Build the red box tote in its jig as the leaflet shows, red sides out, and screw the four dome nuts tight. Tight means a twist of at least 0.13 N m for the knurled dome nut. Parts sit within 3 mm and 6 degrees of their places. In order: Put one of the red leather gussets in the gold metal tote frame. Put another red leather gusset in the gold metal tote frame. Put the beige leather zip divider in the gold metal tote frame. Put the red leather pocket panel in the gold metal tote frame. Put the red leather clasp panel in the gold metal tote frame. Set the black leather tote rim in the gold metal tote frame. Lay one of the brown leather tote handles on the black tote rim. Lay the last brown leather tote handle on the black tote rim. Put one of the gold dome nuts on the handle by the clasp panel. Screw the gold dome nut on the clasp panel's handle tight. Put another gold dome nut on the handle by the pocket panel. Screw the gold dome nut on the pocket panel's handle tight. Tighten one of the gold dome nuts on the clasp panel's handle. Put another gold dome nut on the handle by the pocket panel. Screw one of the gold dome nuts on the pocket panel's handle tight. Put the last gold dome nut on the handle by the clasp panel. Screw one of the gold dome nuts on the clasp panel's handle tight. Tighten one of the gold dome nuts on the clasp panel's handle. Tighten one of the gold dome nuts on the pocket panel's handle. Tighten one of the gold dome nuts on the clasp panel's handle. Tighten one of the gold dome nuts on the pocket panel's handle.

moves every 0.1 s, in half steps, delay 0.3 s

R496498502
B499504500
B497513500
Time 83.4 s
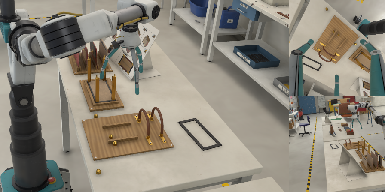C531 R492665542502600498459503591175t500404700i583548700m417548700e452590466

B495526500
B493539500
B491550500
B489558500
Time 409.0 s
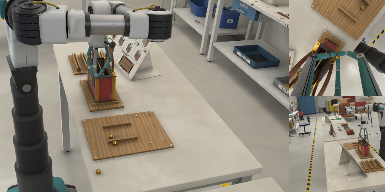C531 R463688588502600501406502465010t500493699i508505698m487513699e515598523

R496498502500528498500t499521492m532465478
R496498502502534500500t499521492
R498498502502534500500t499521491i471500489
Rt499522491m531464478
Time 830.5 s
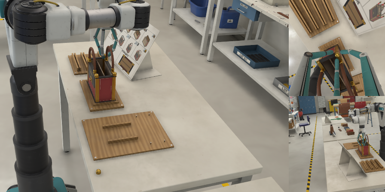C531 R464688646498600501578503437029t500479699i518510699m482511699e498605561

R498498502500502500500i496498500m505498500
R498498502500508500500t500501499i498499499m503499499
R498498500500544500500t500504498i494497497m507497497
R498500500500584500500t500508497i489494495m512494495
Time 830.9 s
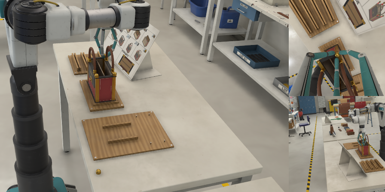C531 R464688646498600501577503437020t500485699i514508700m484508700e498605561

R498500500500618500500m511495496
R496498500500632500500m506497498
R498498500500636500500i488497496m505495498
R498498500500630500500i487499496m503493498
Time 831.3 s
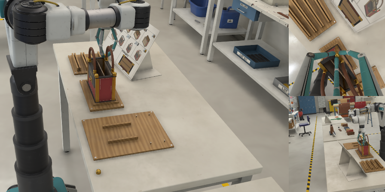C531 R465688645498600502564503423014t500488698i513506699m488506698e498605561

R498498498500596500500i487501497m503491498
Rt500507498i486503497m504491498
Rt500508497i484503496m505489497
Rt500510497i484504496m508487495
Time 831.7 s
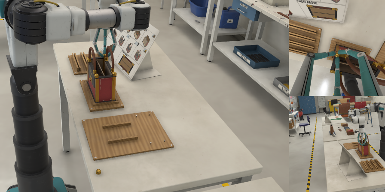C531 R466688644499600503496503400013t500488698i514502698m490508698e498605561

Rt500510496i484505496m510485494
Ri484506496m510485494
Rt500505498i493502498m505492497
Rt500499500i500499500m500500501
